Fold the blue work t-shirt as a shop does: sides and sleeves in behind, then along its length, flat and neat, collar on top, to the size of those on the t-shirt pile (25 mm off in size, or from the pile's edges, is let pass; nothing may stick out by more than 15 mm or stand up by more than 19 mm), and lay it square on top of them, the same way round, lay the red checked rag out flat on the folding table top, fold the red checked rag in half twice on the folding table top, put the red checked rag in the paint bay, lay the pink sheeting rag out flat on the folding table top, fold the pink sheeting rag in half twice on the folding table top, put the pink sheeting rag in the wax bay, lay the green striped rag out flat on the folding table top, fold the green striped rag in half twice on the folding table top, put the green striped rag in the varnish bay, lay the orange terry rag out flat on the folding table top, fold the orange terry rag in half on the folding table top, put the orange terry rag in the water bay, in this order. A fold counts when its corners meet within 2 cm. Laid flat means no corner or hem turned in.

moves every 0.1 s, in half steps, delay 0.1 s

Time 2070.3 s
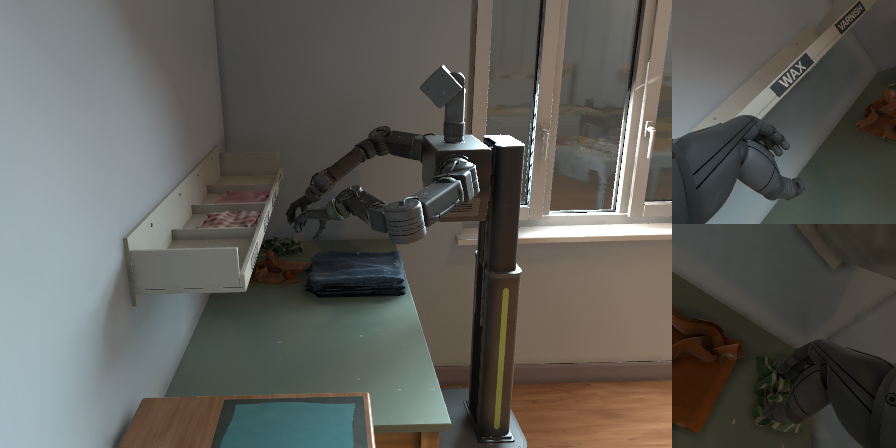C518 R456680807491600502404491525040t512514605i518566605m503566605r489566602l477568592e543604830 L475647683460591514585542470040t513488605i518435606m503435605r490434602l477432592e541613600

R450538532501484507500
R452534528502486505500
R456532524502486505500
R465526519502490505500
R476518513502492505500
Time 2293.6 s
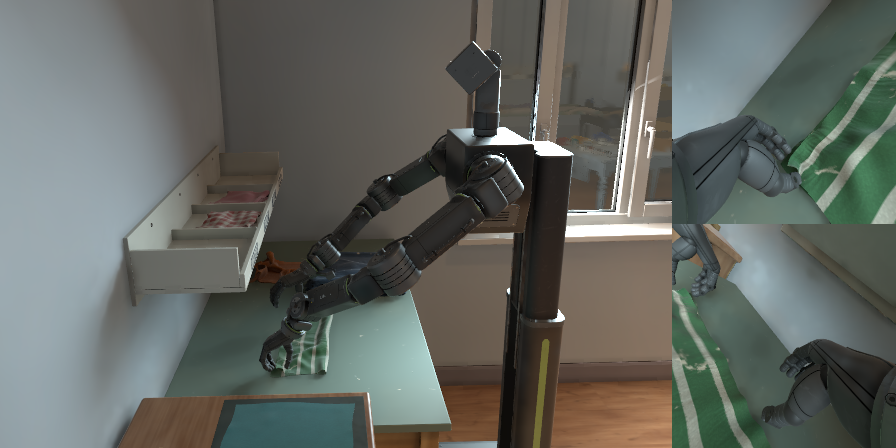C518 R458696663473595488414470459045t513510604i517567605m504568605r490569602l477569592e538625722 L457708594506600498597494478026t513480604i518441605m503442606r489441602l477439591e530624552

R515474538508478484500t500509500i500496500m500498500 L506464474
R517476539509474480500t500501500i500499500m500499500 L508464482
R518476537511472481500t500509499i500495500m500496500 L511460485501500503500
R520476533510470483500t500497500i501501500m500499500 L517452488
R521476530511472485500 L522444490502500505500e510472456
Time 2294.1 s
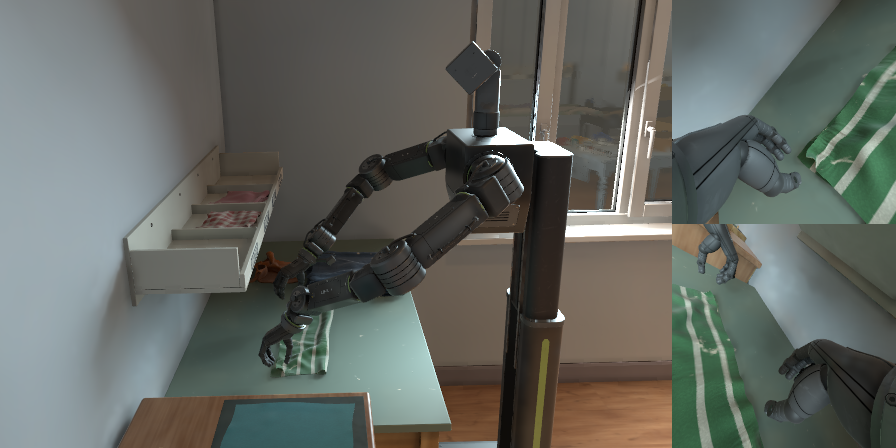C518 R462691671487599491422484440036t513516604i518564605m504565605r490567602l477568592e531606726 L459699590504600499597496478026t513480604i518441605m503442606r489441602l477439591e532620544

R521478525510476487500 L527440490502500505500
R520482518509480491500t500498500i500501500 L526444492502500505500
R519486511506484492500 L524452496502502505500
R514490507 L518462500
R512494503502492496500 L513472500501500503500
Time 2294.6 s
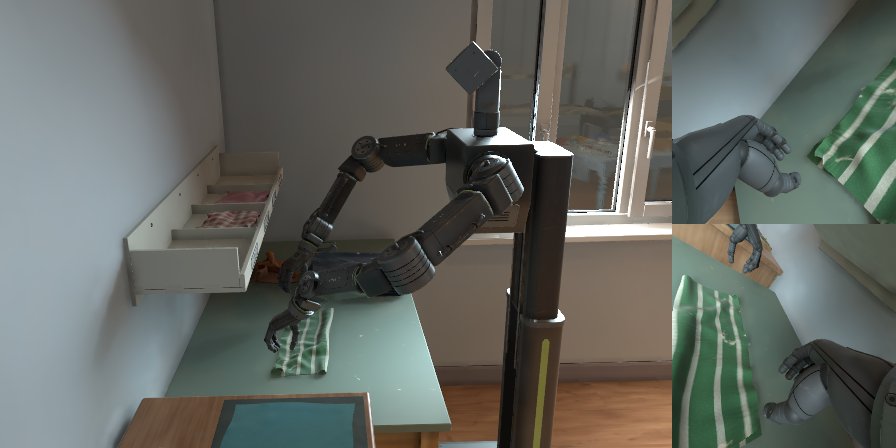C518 R465688674493600494428491431041t513513604i518566605m504566605r490567602l477568592e526593723 L463690589500600500597500477026t513480604i518441605m503442606r489441602l477439591e535615535

L509482500
R504498500
hold
hold
hold
R504498500 L504500502
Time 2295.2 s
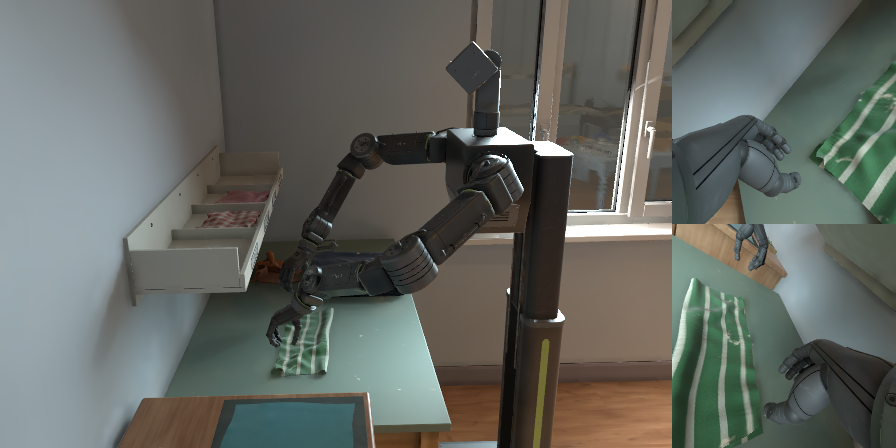C518 R466688674494600494430492429041t513513604i518566605m504566605r490567602l477568592e525592722 L463688589500600500598500478026t513480604i518441605m503442606r489441602l477439591e536615534

R508498502 L507500503 B502501500
R513498506 L513500506 B505502500
R518500508 L518500508 B508503500
R524502511 L522500510 B510505501
R530500512 L527498513 B511506501
R535498514 L533498513 B513506501
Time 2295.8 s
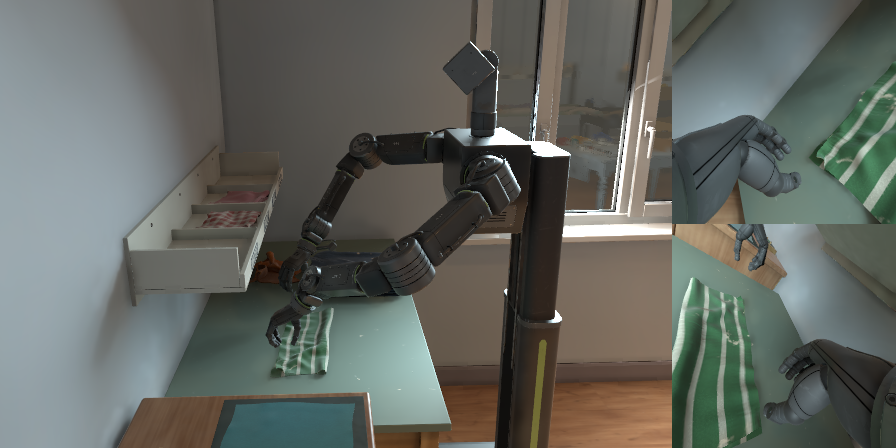C518 R465688674494600494430492429041t513513604i518566605m504566605r490567602l477568592e524592724 L463688589500600500598500478026t513480604i518441605m503442606r489441602l477439591e533615531

R539496516 L537498515500502500500 B514506500
R538498518 L538500518 B514506500
R536500517 L536500517 B513506501
R537500515 L536498517 B513506501
R535498514500502500500 L535498514 B512505501
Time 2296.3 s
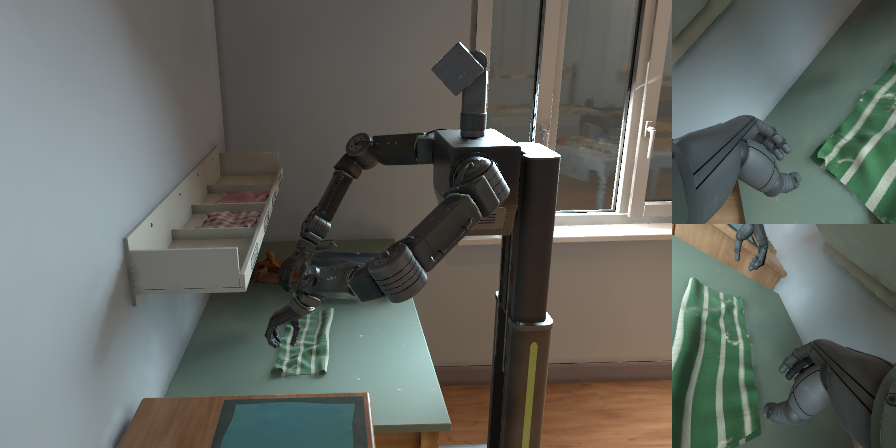C518 R465688674494600494430492429041t513513604i518566605m504566605r490567602l477568592e522593728 L463688589500600500597500477026t513480604i518441605m503442606r489441602l477439591e528617526

R532498513 L530498512 B510504500
R525500512 L525498512 B508504500
R520500509 L520498509 B506503500
R514498504
hold
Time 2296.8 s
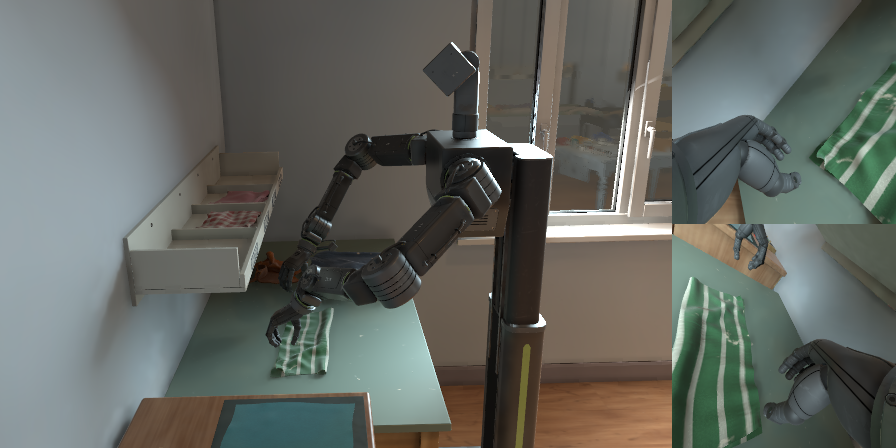C518 R465688674494600494429492430041t513513604i518566605m504566605r490567602l477568592e522594731 L463688589500600500597500477026t513480604i518441605m503442606r489441602l477439591e526618524

hold
hold
hold
hold
R501502498 L501502498
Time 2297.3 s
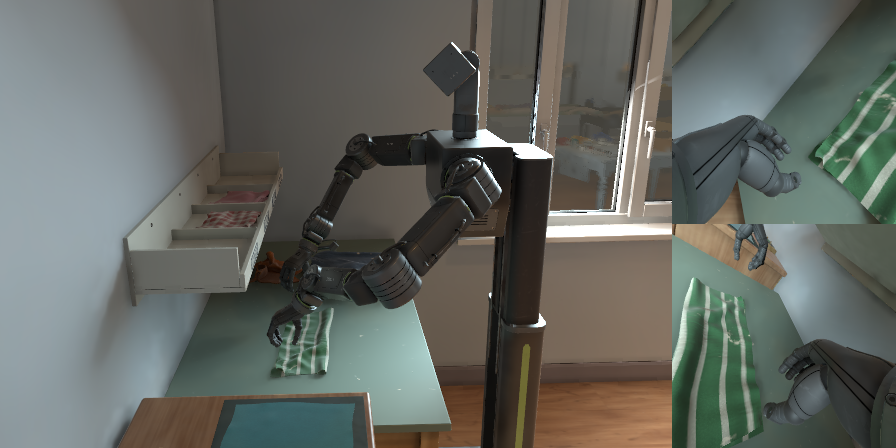C518 R466688675494600494429492430041t513513604i518566605m504566605r490567602l477568592e522594731 L464688589500600500597500477026t513480604i518441605m503442606r489441602l477439591e526618524

R503514499e497516496 L503514499e499516502
R503532499e497534496 L503532499e499534502
R504550500e499552497 L502550501e498550504
R502558501e497558496 L502558501e498556504
R502554501e497556496 L502554501e499556502
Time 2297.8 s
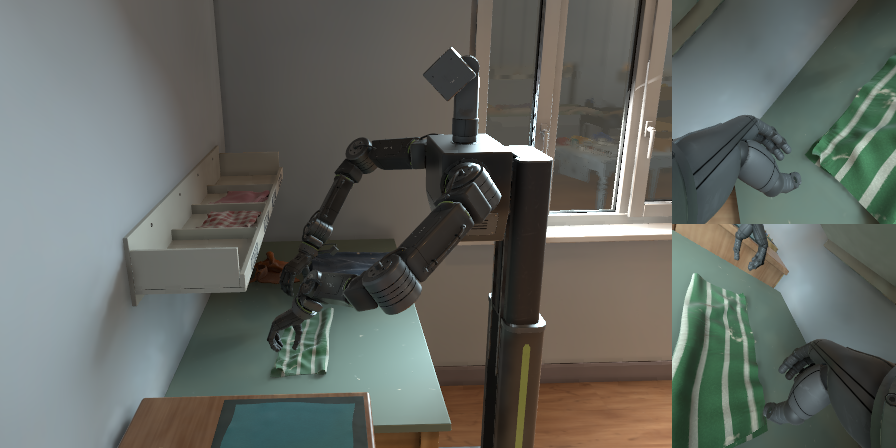C518 R466695675494600494429492430041t513513604i518566605m504566605r490567602l477568592e522601731 L464695589500600500597500477026t513480604i518441605m503442606r489441602l477439591e526625524

R503542499e496544498 L503542499e498546499
R503522499
hold
hold
hold
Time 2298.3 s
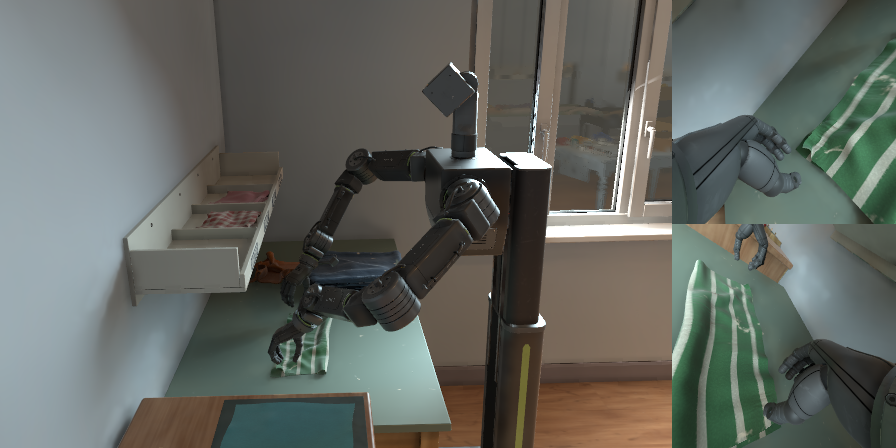C518 R466701675494600494429492430041t513513604i518566605m504566605r490567602l477568592e522606731 L464700589500600500597500477026t513480604i518441605m503442606r489441602l477439591e526630524

R503500499500496500500 L497500501499498502500t500504500i500496500m500496500r500496500l500496500
R504500500500492500500 L494502504500496504500t500510500i500490500m500490500r500490500l500492500
R506502501503486499500 L489504506501494507500t500515500i500485500m500486500r500485500l500486500
R509502500504480497500 L483508508502492510500t500514500i500487500m500487499r500487500l500487499
R512504499505472498500 L477510511503488512500l500492499
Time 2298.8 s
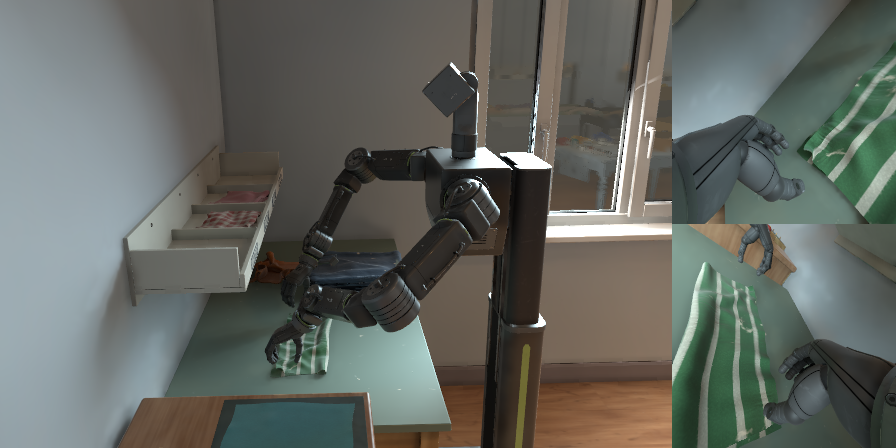C518 R467701675495600495436493424041t513513604i518566605m504566605r490567602l477568592e520604729 L461701590496600500598504481055t512494604i518426606m503427605r489426602l477424591e525632525

R512502497505466498500 L471512515502486514500
R513504500505464498500 L467514518501484516500
R515504500506462496500e476486471 L469516519503486517500e494520526
R515504500506462496500e483496479 L469516519502484519500e496532538
R518504500506462496500e488498483 L469516519502484519500
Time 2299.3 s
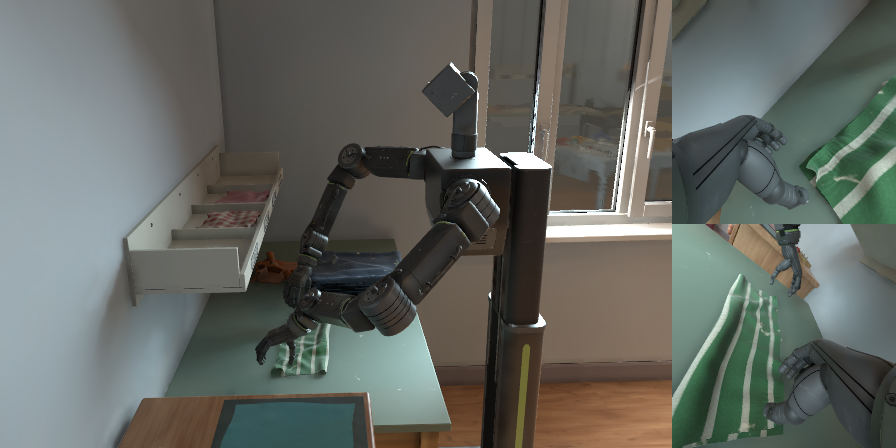C518 R469702675497600497455496411041t513513604i518566605m504566605r490567602l477568592e515600724 L455704593486599501599514490060t512497604i518425605m503425605r489425602l477423591e524637531

R517504501504466495500e488502483 L472514518501486516500
R513504500504472495500e488504483 L475514515502488514500
R509502500504478497500 L480510510501490512500
R507502499503484499500 L487506509
L493502506500496504500
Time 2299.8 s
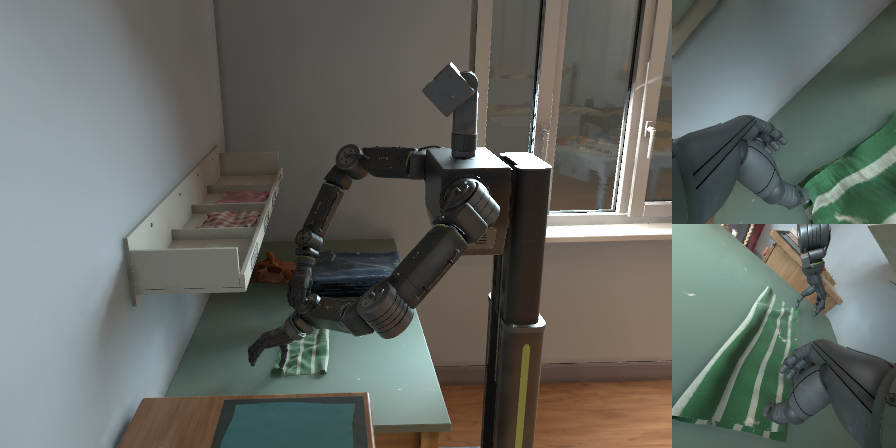C518 R471703675500600500474500403041t513513604i518566605m504566605r490567602l477568592e514600721 L449707596477597500597523499060t512497604i518425605m503425605r489425602l477423591e524642538

hold
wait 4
L501500498
L501502498
L499506497
L498508499
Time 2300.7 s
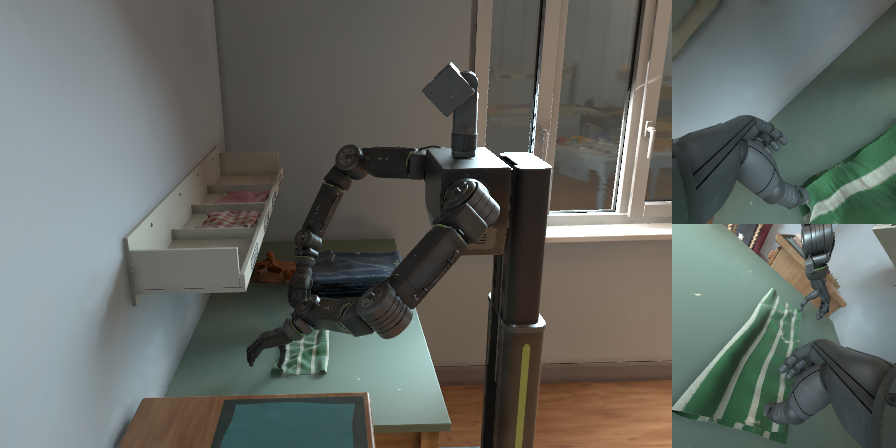C518 R472703675500600500475500403041t513513604i518566605m504566605r490567602l477568592e513600721 L448707596477597500597523500060t512497604i518425605m503425605r489425602l477423591e524643539

L496510498
L497510496501500503500
L498508495
L499506497
hold
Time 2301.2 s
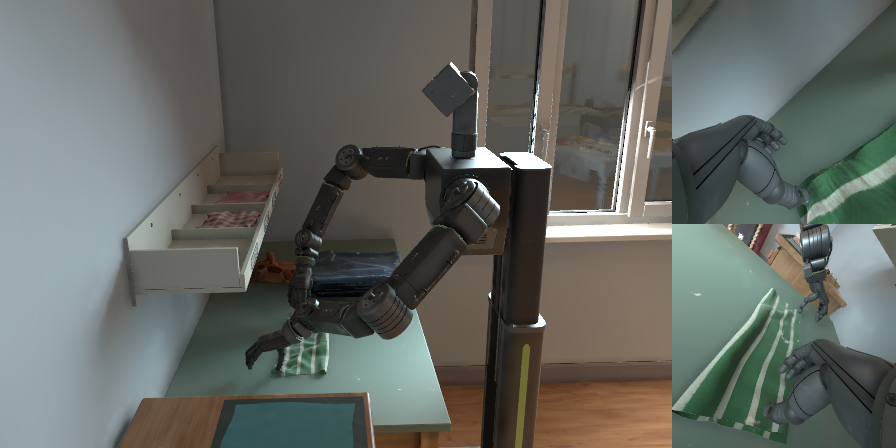C518 R472703675500600500475500403041t513513604i518566605m504566605r490567602l477568592e513600721 L447709596476597500597524500060t512497604i518425605m503425605r489425602l477423591e524644540

hold
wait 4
L502500496
hold
hold
L503498499
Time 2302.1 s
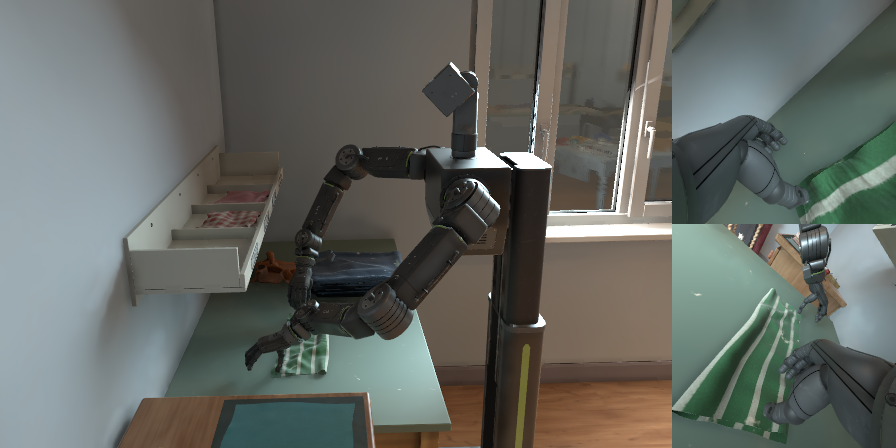C518 R472703675500600500475500403041t513513604i518566605m504566605r490567602l477568592e513600721 L447710596476597500597524500060t512497604i518425605m503425605r489425602l477423591e524644540

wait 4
L503500499
hold
L503502499
hold
hold
hold
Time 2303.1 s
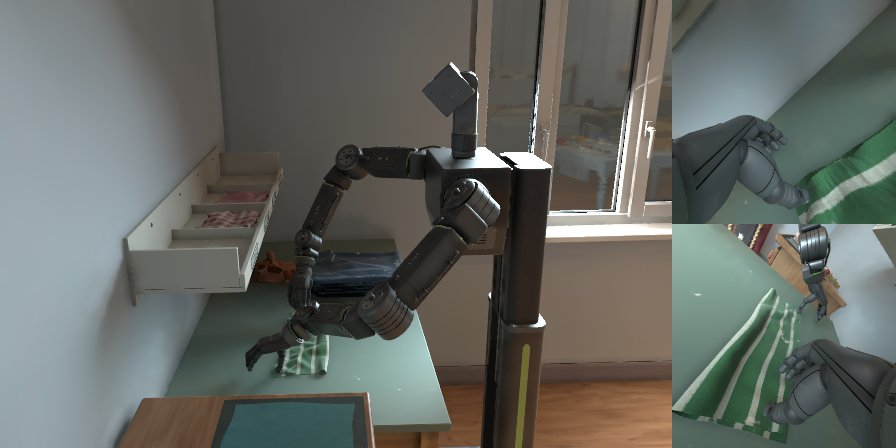C518 R472703675500600500475500403041t513513604i518566605m504566605r490567602l477568592e513600721 L448710596476597500597524500060t512497604i518425605m503425605r489425602l477423591e524644540

hold
L501500498
L499500497
L499500497
L497500496
L496502494
L496502494
L497502492
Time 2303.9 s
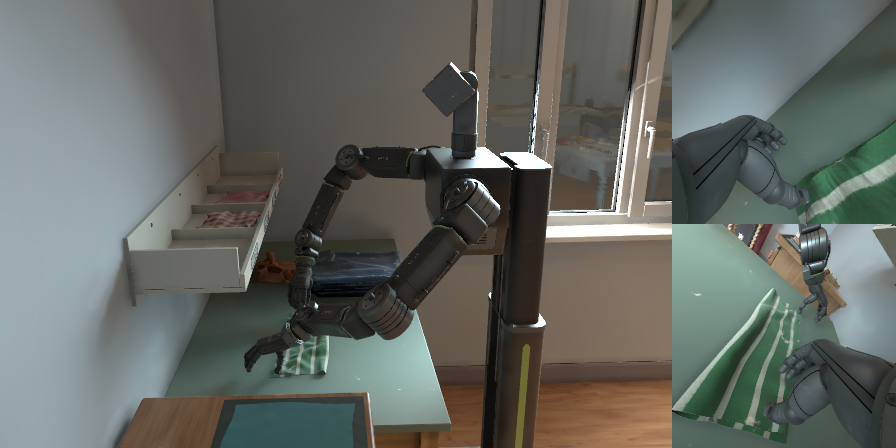C518 R472703675500600500475500403041t513513604i518566605m504566605r490567602l477568592e513600721 L447711595476597500597524500060t513498604i518425605m503425605r489425602l477423591e524644540

L497500492
hold
L498500495
Lt499499501
hold
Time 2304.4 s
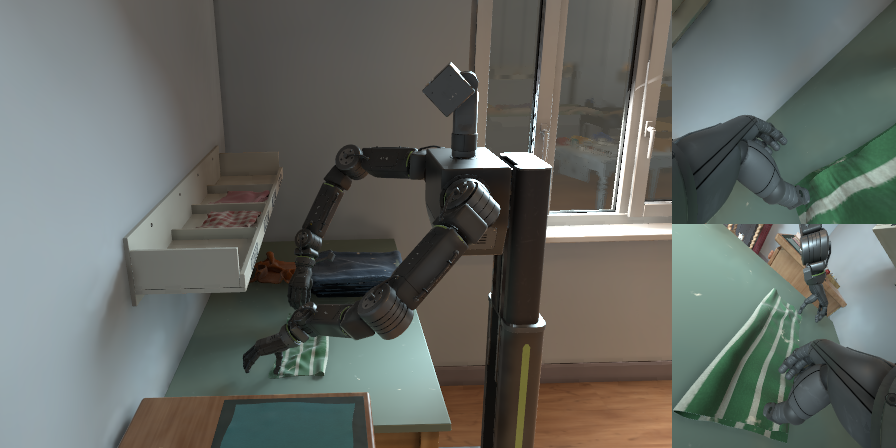C518 R472703675500600500475500403041t513513604i518566605m504566605r490567602l477568592e513600721 L446711594476597500597524500060t513498604i518425605m503425605r489425602l477423591e524644540

hold
Lt498499500
L501502498
hold
L501498498
L501494498t498499499
L500482496
L499470493500502500500t499499499
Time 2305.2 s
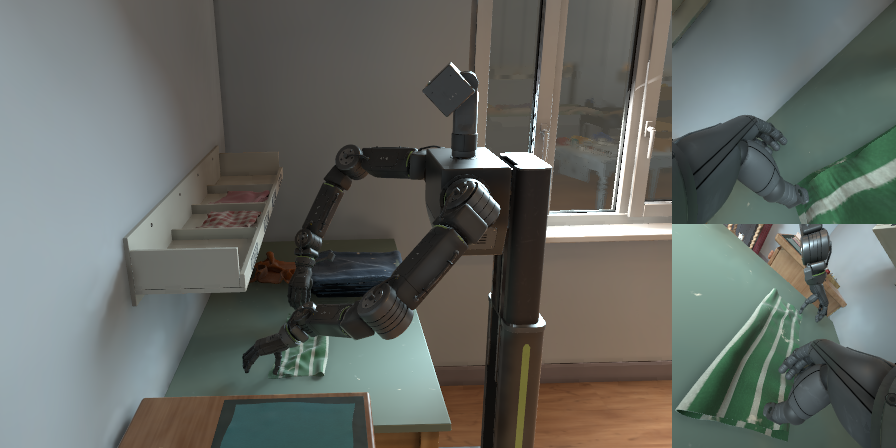C518 R471703675500600500475500403041t513513604i518566605m504566605r490567602l477568592e513600721 L446710594476597500597524500059t511496604i518425605m503425605r489425602l477423591e524643539

L503458484499506497500t501501500
L510452474499512493500
L520450467499520488500
L528456464499524484500
L531460466497528483500
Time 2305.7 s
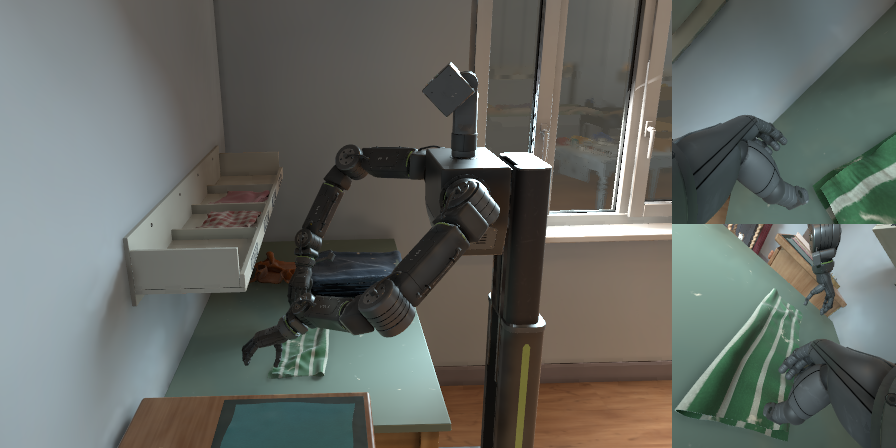C518 R472703675500600500475500403041t513513604i518566605m504566605r490567602l477568592e513600721 L449700588482598502598518489060t512497604i518425605m503425605r489425602l477423591e524636530

L535466468497530483500
L538470471496530485500
L539472474498530486500
L540474477497532488500
L541478479497532488500e504450467
